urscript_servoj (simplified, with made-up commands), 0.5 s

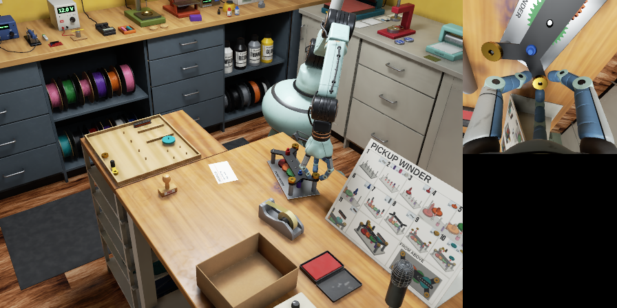R joints 71 44 78 11 56 -127, 173 -566 886, -1 1 -100, 64 77 0, 31, tips 0 -24 146, 21 12 147, -21 12 147. Torso joints 233. Base. Camera 532 -1816 1824, -40 73 -56, 87 49 1
servoj([1.2378, 0.7639, 1.3593, 0.1862, 0.9806, -2.2208])
rq_move(198)
set_thumb([0.000, -0.024, 0.146])
set_index([0.021, 0.012, 0.147])
set_middle([-0.021, 0.012, 0.147])
set_torso([0.233])
set_base([0.000, 0.000, 0.0000])

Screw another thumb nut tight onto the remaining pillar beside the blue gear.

servoj([1.2377, 0.7690, 1.3513, 0.1840, 0.9897, -2.8720])
set_thumb([0.000, -0.024, 0.147])
set_index([0.021, 0.012, 0.146])
set_middle([-0.020, 0.012, 0.147])
set_base([0.000, 0.000, -0.0001])
